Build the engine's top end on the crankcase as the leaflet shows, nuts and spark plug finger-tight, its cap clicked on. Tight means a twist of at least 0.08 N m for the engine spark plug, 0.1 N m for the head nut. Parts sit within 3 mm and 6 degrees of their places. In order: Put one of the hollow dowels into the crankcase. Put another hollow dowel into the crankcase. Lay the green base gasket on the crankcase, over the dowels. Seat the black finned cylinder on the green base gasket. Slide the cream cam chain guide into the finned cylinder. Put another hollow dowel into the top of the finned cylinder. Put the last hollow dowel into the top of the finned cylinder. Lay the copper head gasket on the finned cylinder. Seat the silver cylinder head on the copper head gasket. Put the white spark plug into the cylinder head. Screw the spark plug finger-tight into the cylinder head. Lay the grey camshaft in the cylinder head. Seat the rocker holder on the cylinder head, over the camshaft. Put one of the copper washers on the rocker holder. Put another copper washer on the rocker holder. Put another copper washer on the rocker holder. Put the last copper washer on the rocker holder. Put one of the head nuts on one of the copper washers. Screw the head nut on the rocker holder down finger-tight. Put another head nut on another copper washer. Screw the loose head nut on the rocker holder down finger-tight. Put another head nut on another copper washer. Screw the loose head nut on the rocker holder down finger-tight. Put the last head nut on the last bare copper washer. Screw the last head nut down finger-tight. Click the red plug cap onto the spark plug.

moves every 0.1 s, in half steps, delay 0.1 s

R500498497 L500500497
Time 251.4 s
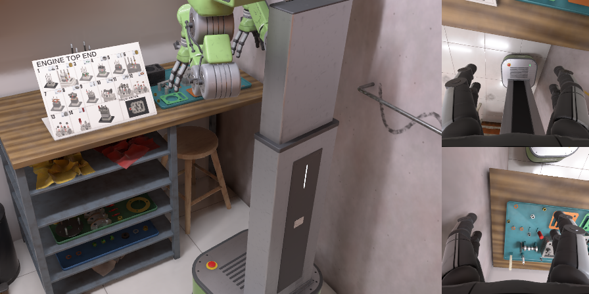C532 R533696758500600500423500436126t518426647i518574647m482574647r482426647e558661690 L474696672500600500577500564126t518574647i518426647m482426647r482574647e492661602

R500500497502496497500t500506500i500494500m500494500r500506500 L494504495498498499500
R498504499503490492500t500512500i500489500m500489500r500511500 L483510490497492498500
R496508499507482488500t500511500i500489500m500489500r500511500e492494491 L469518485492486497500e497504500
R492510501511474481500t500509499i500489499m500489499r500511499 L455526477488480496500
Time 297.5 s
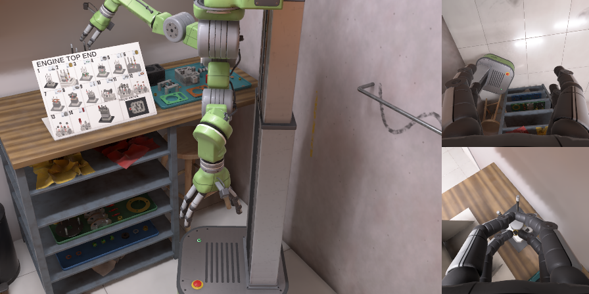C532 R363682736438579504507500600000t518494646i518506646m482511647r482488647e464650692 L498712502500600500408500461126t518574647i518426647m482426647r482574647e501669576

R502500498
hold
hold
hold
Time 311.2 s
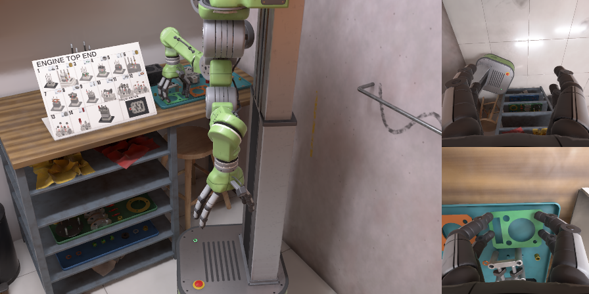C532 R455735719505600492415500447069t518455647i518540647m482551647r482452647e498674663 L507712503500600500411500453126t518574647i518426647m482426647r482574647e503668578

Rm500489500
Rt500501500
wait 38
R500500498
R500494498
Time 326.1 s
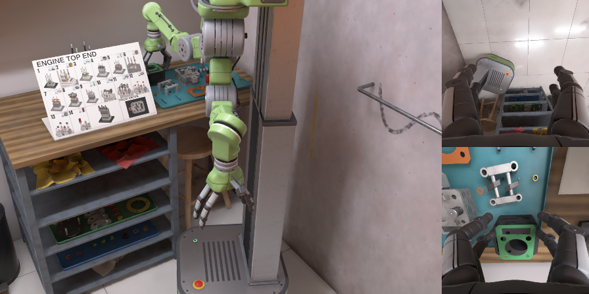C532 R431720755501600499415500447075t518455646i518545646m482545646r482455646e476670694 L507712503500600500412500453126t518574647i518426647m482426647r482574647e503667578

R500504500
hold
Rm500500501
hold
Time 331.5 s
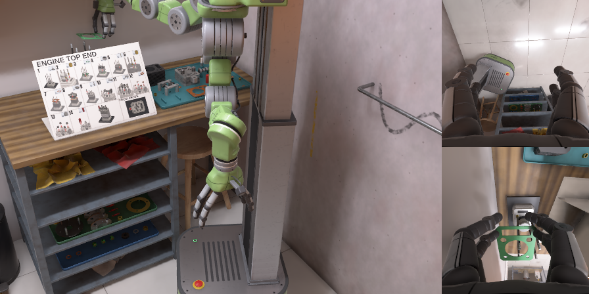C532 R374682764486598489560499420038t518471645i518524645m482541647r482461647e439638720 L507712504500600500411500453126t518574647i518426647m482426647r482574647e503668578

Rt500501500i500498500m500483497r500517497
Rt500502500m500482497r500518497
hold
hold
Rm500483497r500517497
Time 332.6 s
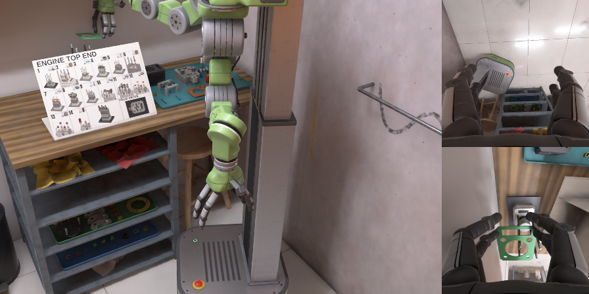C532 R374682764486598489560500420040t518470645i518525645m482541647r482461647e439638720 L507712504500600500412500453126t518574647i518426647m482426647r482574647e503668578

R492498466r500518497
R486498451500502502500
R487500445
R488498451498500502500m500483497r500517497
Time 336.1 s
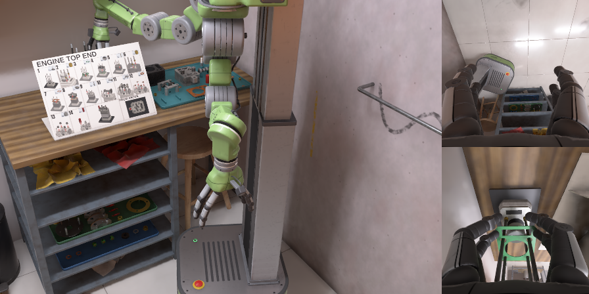C532 R369709748483598487559500419038t518471645i518525645m482541647r482461647e441656710 L507712504500600500412500453126t518574647i518426647m482426647r482574647e503668578

R502536496m500482497r500518497
R502536498
R502536498
R502530498m500483497r500517497
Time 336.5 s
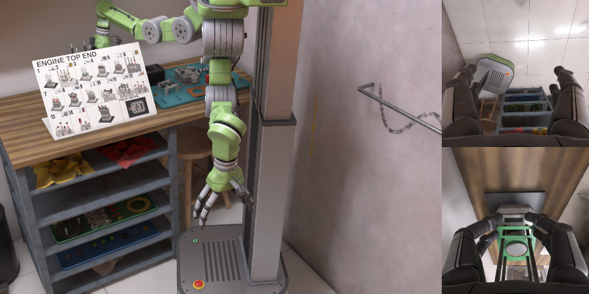C532 R369718748482597486559499419035t518472645i518523644m482541647r482461647e441659710 L507712503500600500412500453126t518574647i518426647m482426647r482574647e503668578

R502522498i500501500
R502514498t500499500m500484498r500516497
R502510498i500502500
Rm500485498r500515498
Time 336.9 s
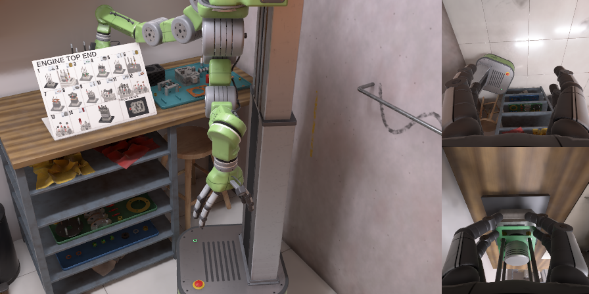C532 R369723748482597486559500419036t518472645i518524644m482541647r482461647e442661710 L507712503500600500411500453126t518574647i518426647m482426647r482574647e503668578

Ri500499500m500483497r500517497
Rt500501500
Rm500482497r500518497
Rt500499500i500501500m500484498r500516497
Rt500493501i500509501m500491499r500508499
Rt500486501i500518502m500501500r500498500
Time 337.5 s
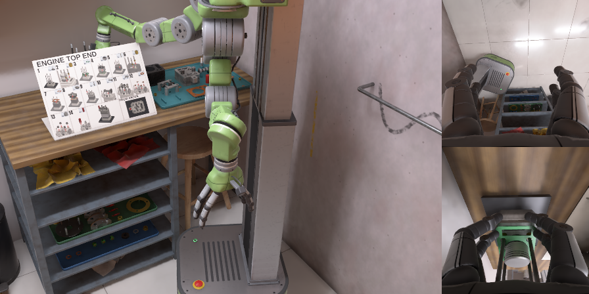C532 R369724748482597487559500419036t518472645i518523644m482541647r482461647e442661710 L507712503500600500412500453126t518574647i518426647m482426647r482574647e503668578

Rt500484501i500521502m500505500r500493500
Rm500506500r500492500
Rr500494500
Rm500502500
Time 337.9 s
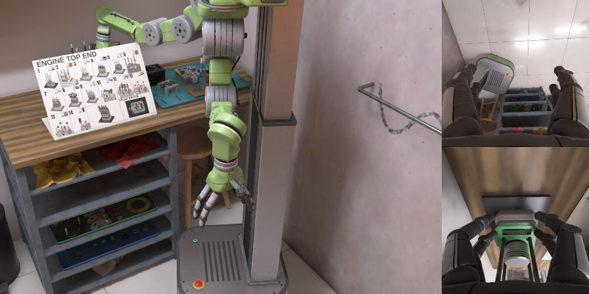C532 R369724748481597487559500419071t518456646i518543647m482544647r482456647e442661710 L507712503500600500411500453126t518574647i518426647m482426647r482574647e503668578

hold
R504498498
R504490498
R504478498
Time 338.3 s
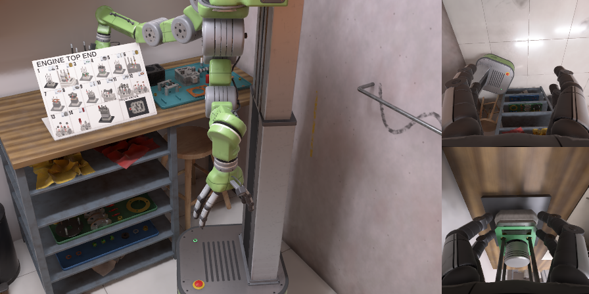C532 R369724748482597487559500419076t518454646i518546647m482546647r482454647e442661710 L507712503500600500412500453126t518574647i518426647m482426647r482574647e503668578

R504466500
R504452500
R506444500
R508444500
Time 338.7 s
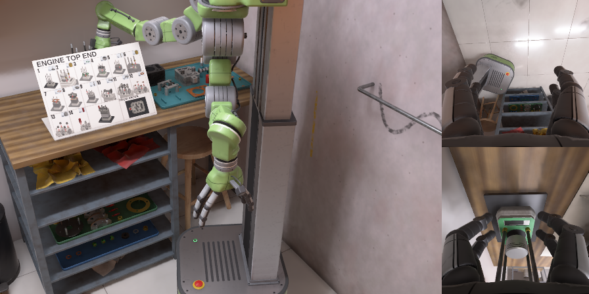C532 R369718748482597487559500419076t518454646i518546647m482546647r482454647e442660709 L507712504500600500411500453126t518574647i518426647m482426647r482574647e503668578

R506456500500500500500
R504470500
R502486500
hold
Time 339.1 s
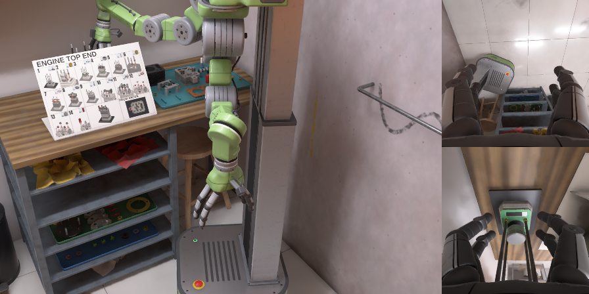C532 R370709749481597487559500419076t518454646i518546647m482546647r482454647e442657710 L507712503500600500412500453126t518574647i518426647m482426647r482574647e503668578

hold
hold
R508498500496508500500t500495500i500505500m500505500r500495500
R514500505492518500500t500490500i500510500m500509500r500491500
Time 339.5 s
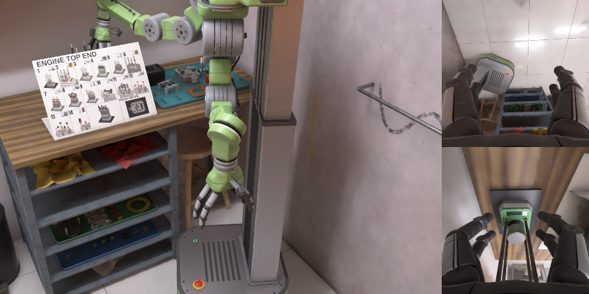C532 R370708749482597487559500419076t518454646i518546647m482546647r482454647e442656710 L507712504500600500411500453126t518574647i518426647m482426647r482574647e503668578

R521502511490528498500
R527504513486536495500t500495500
R535504516480548493500e517502517
R543504518474556491500
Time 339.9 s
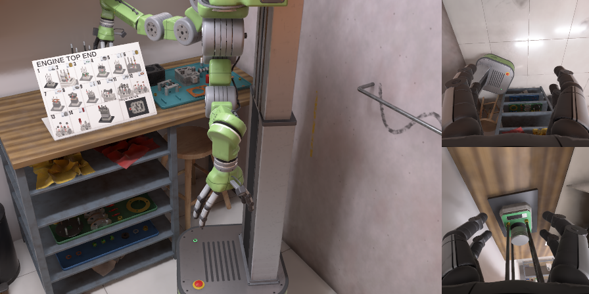C532 R374709751480597483543493410094t518445646i518555647m482554647r482446647e444656712 L507712503500600500412500453126t518574647i518426647m482426647r482574647e503668578

R545502518472562491500
R545500518473564489500
R547500516473566487500
R545496514471566487500
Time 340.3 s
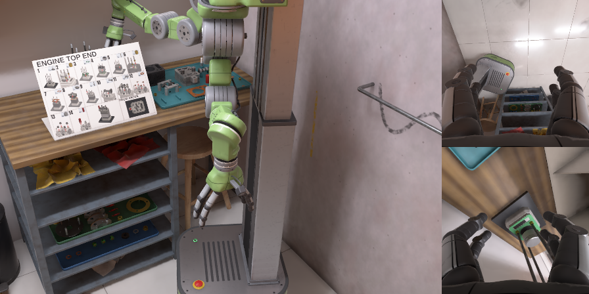C532 R383710755478594474499473404095t518445646i518555647m482555647r482445647e450656715 L507712504500600500412500453126t518574647i518426647m482426647r482574647e503668578

R545498512471566487500
R543496512471566487500
R545496512469566486500
R545494512469564486500
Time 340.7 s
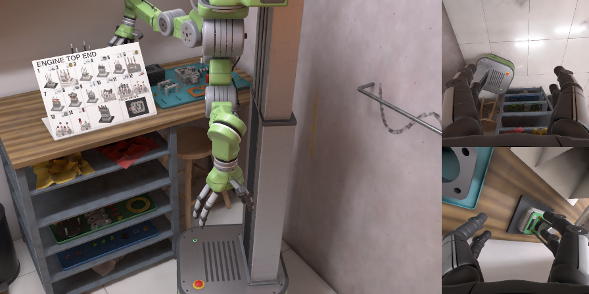C532 R391710758472590467452457424095t518445646i518555647m482555647r482445647e456654718 L507712504500600500412500453126t518574647i518426647m482426647r482574647e503668578

R546496510467564484500
R544498508467564484500
R546498510467564484500e532504506
R546498510465562484500e534510504
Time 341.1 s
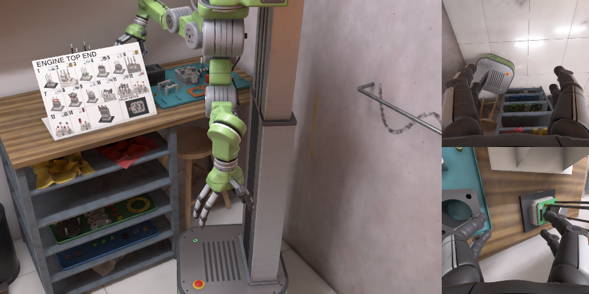C532 R400709760464585461419451467095t518445646i518555647m482555647r482445647e463651719 L507712504500600500411500453126t518574647i518426647m482426647r482574647e503668578

R546498510463560486500e534514504
R546498510463560486500e534512502
R548504508461560484500e534512500
R548504508459560486500e534510500
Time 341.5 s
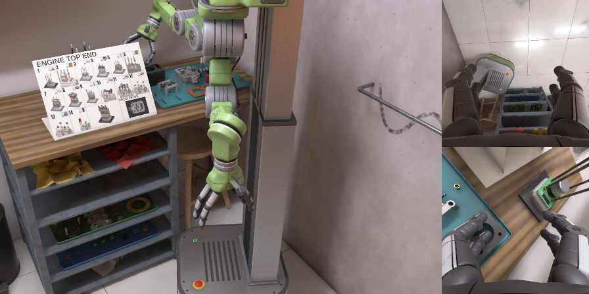C532 R410709763454578458411458519095t518445646i518555647m482555647r482445647e470654719 L507712504500600500411500453126t518574647i518426647m482426647r482574647e503668578

R548504508459558488500e534516498
R546506508459556488500e534514498
R542508508460550490500e530516498
R538510506464544492500e526514497
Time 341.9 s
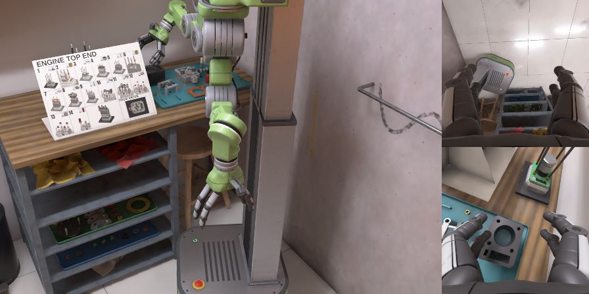C532 R419710765443571458427480565095t518445646i518555647m482555647r482445647e478657719 L507712504500600500411500453126t518574647i518426647m482426647r482574647e503668578

R528516503472532495500e520512497
R520520503482522495500
R512528501490512498500
R504530498
